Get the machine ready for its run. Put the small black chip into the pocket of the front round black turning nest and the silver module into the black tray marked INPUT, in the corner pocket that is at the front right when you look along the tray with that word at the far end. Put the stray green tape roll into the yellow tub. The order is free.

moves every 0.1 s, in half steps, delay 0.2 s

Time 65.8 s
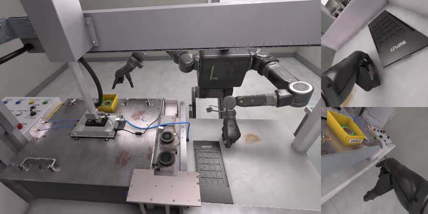C538 R431630476484599497407484467072t515488623i515605624m506544574r490540566l479539559e484577563 L570680399502600499498501600011t517472607i518436608m507456564r490458558l478459552e652618417

L502476500
L502478500
L502478500
L502480500
L502486502
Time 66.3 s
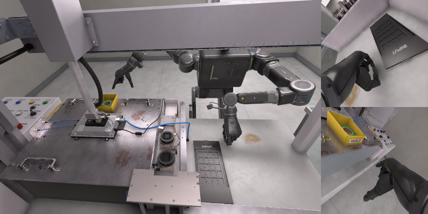C538 R431630476484599497407484467072t515488623i515605624m506544574r490540566l479539559e484577563 L570675399502600499498501600010t517472607i518436608m507456564r490458558l478459552e652615417

hold
hold
hold
L497498488
L494498476500502500500
L487498463
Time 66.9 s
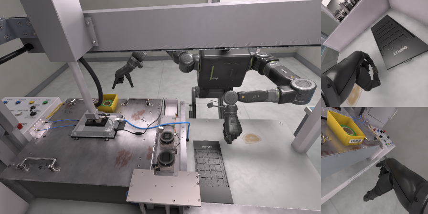C538 R431630476484599497407484467072t515488623i515605624m506544574r490540566l479539559e484577563 L571673399502600499498501600010t517472607i518436608m507456564r490458558l478459552e653614417

L482498453500502500500e484494497
L479498442500504500500e480494498
L478498436e478496498
L476498436500504500500e474502500
L476498434e468502499
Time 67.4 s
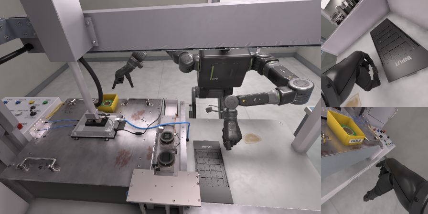C538 R431630476484599497407484467072t515488623i515605624m506544574r490540566l479539559e484577563 L567673389503600500500500600010t517472607i518436608m507456564r490458558l478459552e650614416

L476498436e468502501
L476502434498504502500e466506499
L476500434
L478502434498504500500
L476500434500504500500
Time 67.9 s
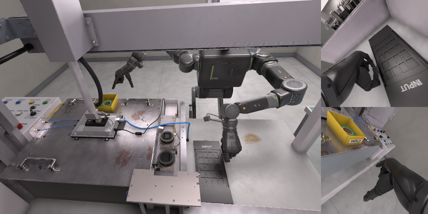C538 R431630476484599497407484468072t515488623i515605624m506544574r490540566l479539559e484577563 L560673373503600500503500600010t517472607i518436608m507456564r490458558l478459552e643614416

L476504434
L476504434498504502500
L478506436e443526511
L481506443498504500500
L484510453
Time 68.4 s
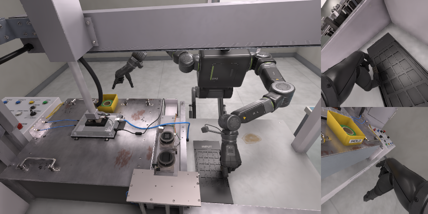C538 R431630476484599497407484467072t515488623i515605624m506544574r490540566l479539559e484577563 L554674356503600500506500600010t517472607i518436608m507456564r490458558l478459552e631617417

L487510465
L490510477
L497506490
hold
hold
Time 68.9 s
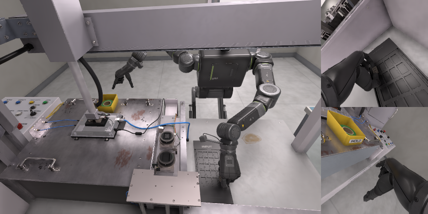C538 R431630476484599497407484467072t515488623i515605624m506544574r490540566l479539559e484577563 L551677347503600500507500600010t517472607i518436608m507456564r490458558l478459552e619621420

L502498500
hold
hold
hold
hold
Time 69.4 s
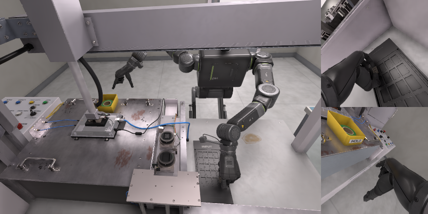C538 R431630476484599497407484467072t515488623i515605624m506544574r490540566l479539559e484577563 L551677346503600499507500600010t517472607i518436608m507456564r490458558l478459552e618621421

hold
L502496504
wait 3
Li501506497r500499499
L504500500
L504502500
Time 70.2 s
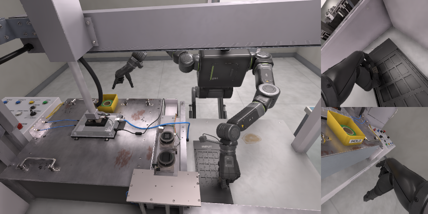C538 R431630476484599497407484467072t515488623i515605624m506544574r490540566l479539559e484577563 L551677347503600499507500600010t517472607i518436608m507456564r490458558l478459552e618621421

L504506500
L504504502
L504502502
hold
hold
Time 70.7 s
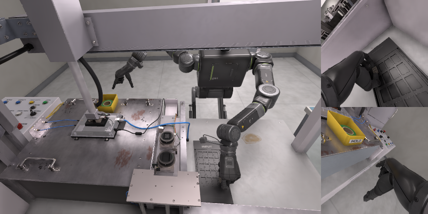C538 R431630476484599497407484467072t515488623i515605624m506544574r490540566l479539559e484577563 L551678347503600499507500600011t517472607i518436608m507456564r490458557l478459552e618622421

hold
L500498502
L498496502
hold
hold
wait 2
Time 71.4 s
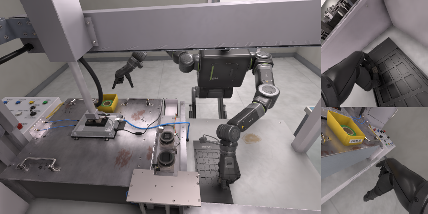C538 R431630476484599497407484467072t515488623i515605624m506544574r490540566l479539559e484577563 L551678347503600499507500600011t517472607i518436608m507456564r490458557l478459552e618622421

hold
hold
L502498500
L502500500
L502502502
L502502502
L502502502
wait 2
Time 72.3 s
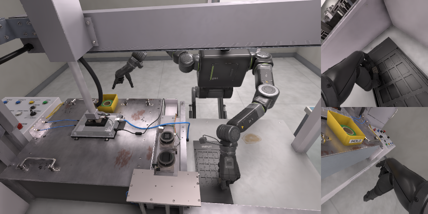C538 R431630476484599497407484467072t515488623i515605624m506544574r490540566l479539559e484577563 L551679346503600499507500600011t517472607i518436608m507456564r490458557l478459552e618622421

hold
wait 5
Lt500499499i500503499
Lt500499500i500501500
Lt500501500i500499500
Lt500502500i500498500
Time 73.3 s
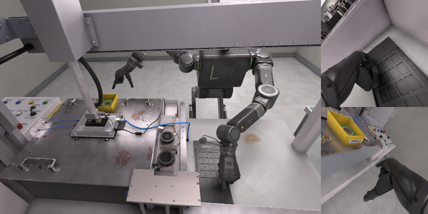C538 R431630476484599497407484467072t515488623i515605624m506544574r490540566l479539559e484577563 L551679346503600499507500600011t518472607i518436608m507456564r490458557l478459552e618623421

Lt500503500i500497500
Lt500503500i500496500
Li500496500
Li499497500
Li499498500
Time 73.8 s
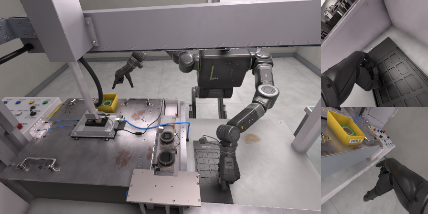C538 R431630476484599497407484467072t515488623i515605624m506544574r490540566l479539559e484577563 L551679346503600499507500600016t518475607i518433608m507456564r490458557l478459552e618623421

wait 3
L502486500
L502474500
L502464500m500500501r500500501l500500501
L502466502m500501505r500500503l500500503
L502476502t499500499m500501507r500501504l500501503
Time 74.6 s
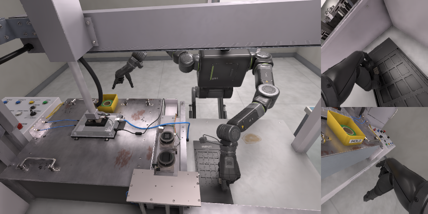C538 R431630476484599497407484467072t515488623i515605624m506544574r490540566l479539559e484577563 L551677346503600499507500600017t518476607i517430608m507456564r490458557l478459552e618622421

Li500501500m500500506r500500504l501502505
Lm500500505r500500503
Lr500500502l501501503
Lr500500502l500500502
L505494508t499505500i499494500
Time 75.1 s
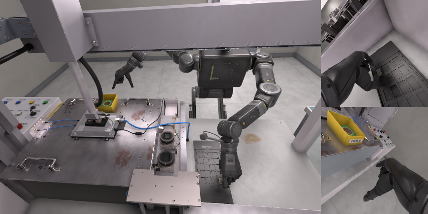C538 R431630476484599497407484467072t515488623i515605624m506544574r490540566l479539559e484577563 L551673346503600499507500600017t517476606i517431608m507456572r490458562l479461557e619620420

L510486517t499511503i498488503r500501501
L519478530t498515511i498484511r500501501
L524470542t499514515i499485516
L531464555t500516513i500484512r500501501e569476484
L536460565t501516507i501488505e573470487
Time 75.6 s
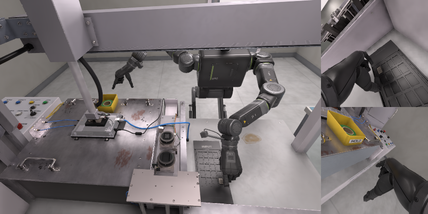C538 R431630476484599497407484467072t515488623i515605624m506544574r490540566l479539559e484577563 L552671349503600499507501600033t516486611i515419613m506457574r490459565l479461559e624619419

L541458571t501515501i501490500
L541458571502502502500i500492499
L541460571502504502500t499505499
L544462568502504500500
L548464568502506500500e563476504
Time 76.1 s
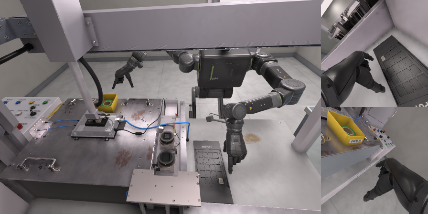C538 R431630476484599497407484467072t515488623i515605624m506544574r490540566l479539559e484577563 L560662364503600499508501600068t516510623i515397624m506457574r490460566l479461559e641613416

L550468568502508500500
L552472568502510500500
L554474569502512500500
L554474567502512500500
L556474567502512500500e564482518
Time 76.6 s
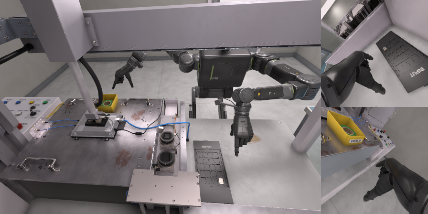C538 R431630476484599497407484467072t515488623i515605624m506544574r490540566l479539559e484577563 L571655381502600499513501599071t515512623i515395624m506457574r490460566l479461559e658608417

L554474567502512500500
L556474567500512500500
L556474569500512500500
L558476567502512498500
L552478560502512498500
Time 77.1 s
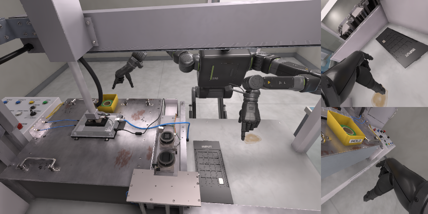C538 R431630476484599497407484467072t515488623i515605624m506544574r490540566l479539559e484577563 L584649397502600498523501597071t515512623i515395624m506457574r490460566l479461559e674605422

L545480552502512500500
L534484541502508500500
L527486532502506500500e526490518
L518492520e517488513
hold
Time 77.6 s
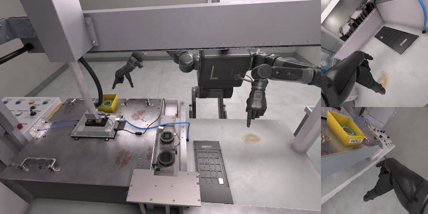C538 R431630477484599497407484467072t515488623i515605624m506544574r490540566l479539559e484577563 L596644412502600498531501595071t515512623i515395624m506457574r490460566l479461559e687604429

hold
hold
hold
hold
hold
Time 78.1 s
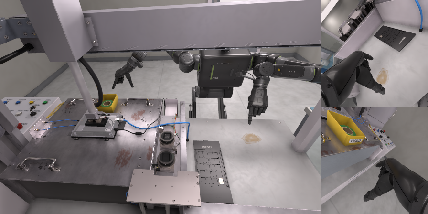C538 R431630477484599497407484468072t515488623i515605624m506544574r490540566l479539559e484577563 L598643414502600499533500594071t515512623i515395624m506457574r490460566l479461559e689602431

L502500498
hold
hold
hold
hold
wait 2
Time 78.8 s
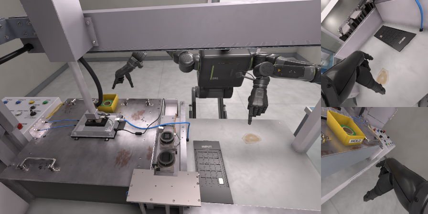C538 R431630477484599497407484467072t515488623i515605624m506544574r490540566l479539559e484577563 L598643414502600499533500594071t515512623i515395624m506457574r490460566l479461559e689602430

hold
hold
hold
hold
hold
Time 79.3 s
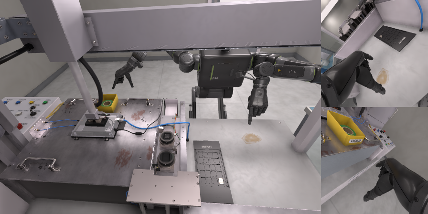C538 R431630477484599497407484467072t515488623i515605624m506544574r490540566l479539559e484577563 L598643414502600499533500594071t515512623i515395624m506457574r490460566l479461559e689602430

done
